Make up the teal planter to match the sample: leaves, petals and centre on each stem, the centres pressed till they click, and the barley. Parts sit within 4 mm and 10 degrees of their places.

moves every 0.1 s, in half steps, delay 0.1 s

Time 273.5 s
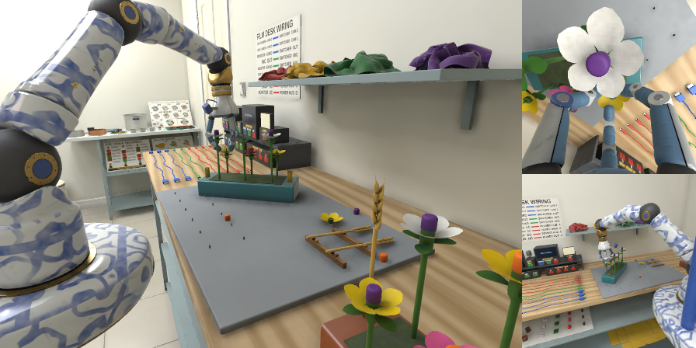C516 R473541479505600493439509579030t500480646i522513646m480512646e429465415

hold
Rt500503499i495497499m505497498
R500498498t500498499i499499499m501499499
Rt500491500i503502500m495502500
Rt500488500i506504500m492504500
R500498500t500489501i507504501m492504500
Rm493504500
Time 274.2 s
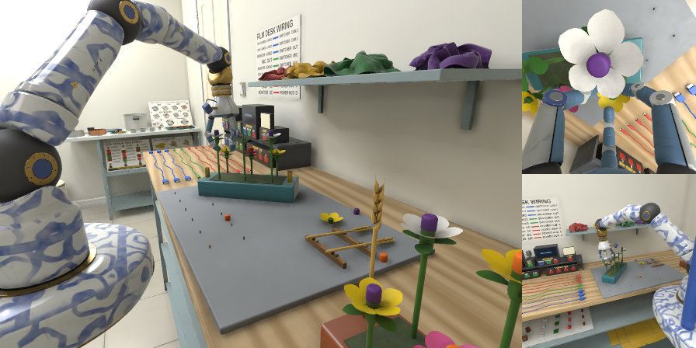C516 R473541479505600493439509579047t500468647i527516646m473515646e429465414

Rt500498500i502501500m498502500
hold
R500494500m501500500
R500478500
R500454496500502500500
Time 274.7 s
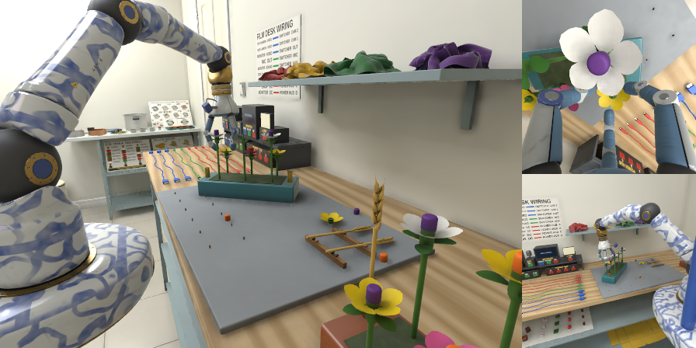C516 R472537479505600493439509579050t500468647i528516646m472517646e429465414

R502428488502506500500
R504412476502512500500
R505418450502514502500
R507438426502516502500
R509470406502520500500
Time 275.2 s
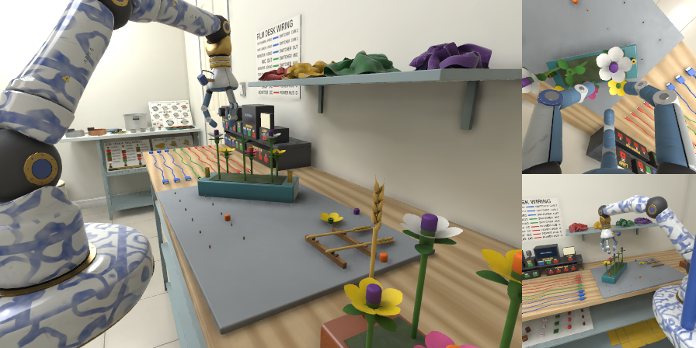C516 R474519469504600495448506585049t500468647i528516646m472517646e427456404

R509502398502522500500
R509526398502522502500
R509542402502522502500
R507556410502522502500
R507564416502522502500
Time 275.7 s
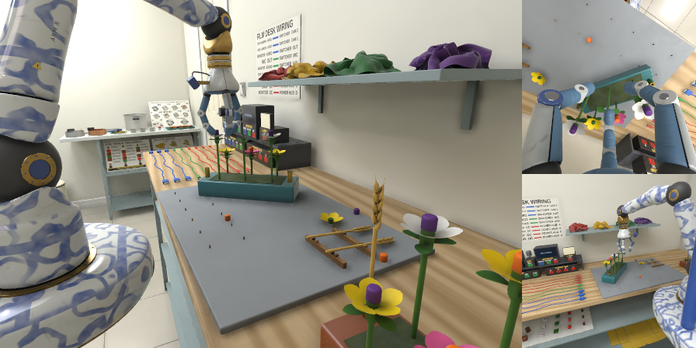C516 R476527442502600498467503594049t500468647i528516646m472517646e422446385

R507572422502522502500
R505576430502520502500
R503584438500518502500e502500500
R503584448500516500500
R504580462502512500500
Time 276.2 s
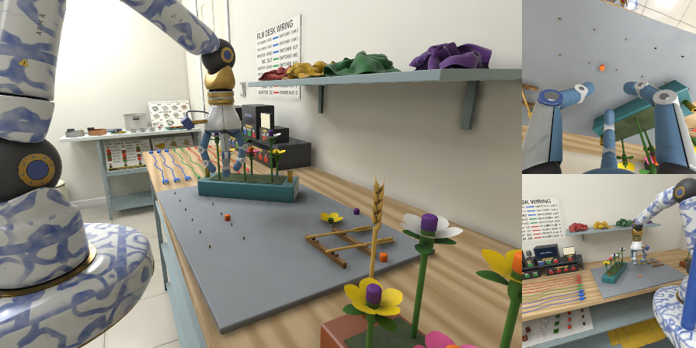C516 R478549424500600499484501599049t500468647i528516646m472517646e423445381

R502570474502510500500
R502556486500506500500
R500540496
R500526500
R500514500
